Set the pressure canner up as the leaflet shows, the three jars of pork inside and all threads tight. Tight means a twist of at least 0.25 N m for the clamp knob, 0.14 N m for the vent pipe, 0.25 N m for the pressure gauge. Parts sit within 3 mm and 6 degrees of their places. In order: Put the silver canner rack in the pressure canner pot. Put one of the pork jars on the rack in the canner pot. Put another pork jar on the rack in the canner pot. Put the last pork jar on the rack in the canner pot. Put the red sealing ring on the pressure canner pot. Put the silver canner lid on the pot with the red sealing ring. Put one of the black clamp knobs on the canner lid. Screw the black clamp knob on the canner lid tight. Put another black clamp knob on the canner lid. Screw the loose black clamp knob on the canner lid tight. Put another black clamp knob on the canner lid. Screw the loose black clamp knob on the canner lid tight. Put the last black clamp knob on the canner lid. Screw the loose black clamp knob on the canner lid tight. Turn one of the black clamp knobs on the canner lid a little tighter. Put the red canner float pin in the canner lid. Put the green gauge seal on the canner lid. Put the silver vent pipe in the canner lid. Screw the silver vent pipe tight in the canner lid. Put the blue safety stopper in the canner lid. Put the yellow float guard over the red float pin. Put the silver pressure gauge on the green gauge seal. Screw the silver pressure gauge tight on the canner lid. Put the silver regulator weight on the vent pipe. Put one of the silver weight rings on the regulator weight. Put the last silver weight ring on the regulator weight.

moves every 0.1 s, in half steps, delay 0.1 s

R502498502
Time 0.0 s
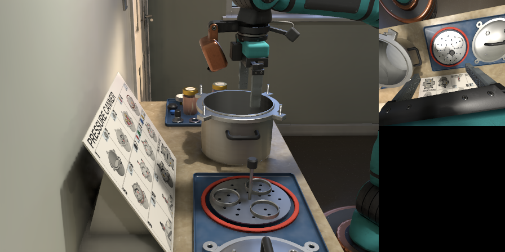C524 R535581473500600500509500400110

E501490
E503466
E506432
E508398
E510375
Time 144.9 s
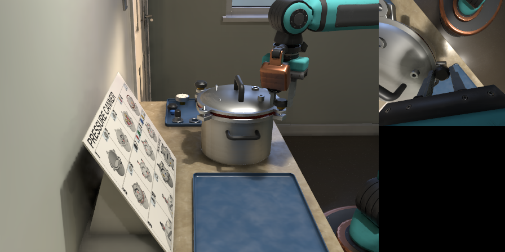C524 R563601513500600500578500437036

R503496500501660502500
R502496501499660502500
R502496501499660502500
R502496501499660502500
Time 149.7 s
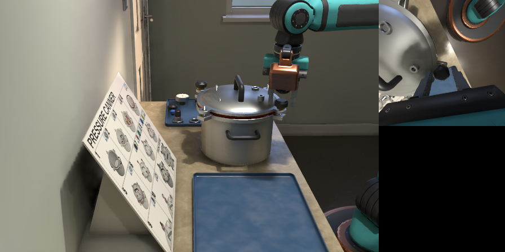C524 R563601513499600500600501496047

R500498500500342498500
R502498500500342498500
R502498501500340500500
R504498500502340501500
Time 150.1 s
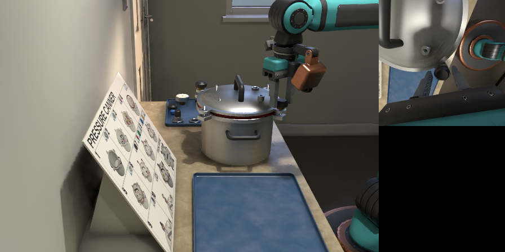C524 R563601513500600500571500570047

R503498500501340501500
R503498501502366499500
R503498501502410499500
hold
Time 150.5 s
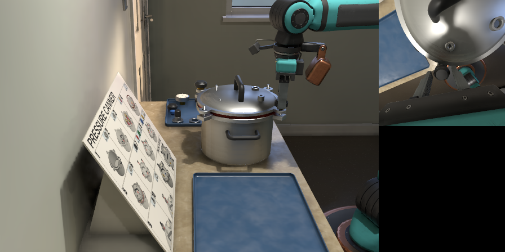C524 R563601513500600500506500600047

R502498500500482500500
hold
hold
hold
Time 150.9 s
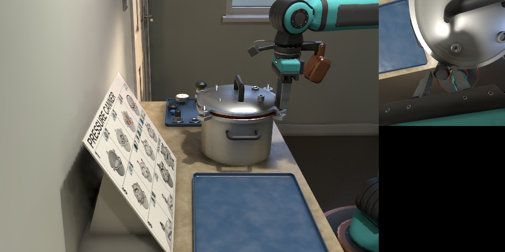C524 R563601513500600500498500600047

R502498502500500500460
R502498502500500500460
R502498502500500500461
hold
R502498502500508500500
R502498502500546500500
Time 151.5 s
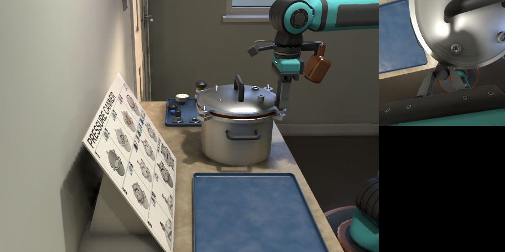C524 R563601513500600500498500600036

R502498502500590500500
R502498502500628500500
R502498502500648500500
R503498501500656500500
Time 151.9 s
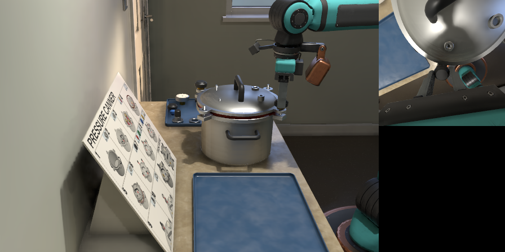C524 R563601513500600500540500592036

R503498501500660500500
R503498500498660501500
R502498501499660502500
R502498501499660502500
